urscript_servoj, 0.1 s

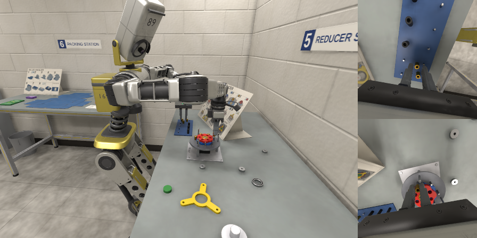R joints 99 29 -105 96 -83 79 71, 452 -102 112, 0 0 -100, -10 -100 0, 13. L joints 90 67 -108 134 -103 77 -27, 304 234 51, 0 0 -100, -100 9 0, 23. Torso joints 381. Base. Camera 275 -854 485, 0 93 -38, 100 0 1
servoj([1.7344, 0.5110, -1.8322, 1.6819, -1.4438, 1.3773, 1.2392]) # right
rq_move(226) # right
servoj([1.5706, 1.1652, -1.8886, 2.3406, -1.7956, 1.3412, -0.4643]) # left
rq_move(202) # left
set_torso([0.381])
set_base([0.000, 0.000, 0.0000])

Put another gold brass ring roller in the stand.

servoj([1.7246, 0.5084, -1.8365, 1.6759, -1.4516, 1.3694, 1.2370]) # right
rq_move(241) # right
servoj([1.5419, 1.1540, -1.9044, 2.3228, -1.8338, 1.3239, -0.4607]) # left
set_base([0.000, 0.000, -0.0003])
